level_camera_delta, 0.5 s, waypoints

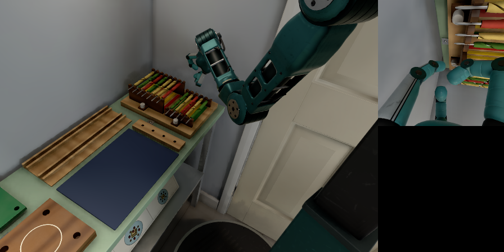R 83 544 900, -31 85 42, -88 -9 -46, 10, tips 0 0 152, 17 10 112, -17 10 113. Base. Camera 653, 7 67 74, 99 -10 0

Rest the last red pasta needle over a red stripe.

R460478523507553561501t500501501i500500500m500500500 B500500500
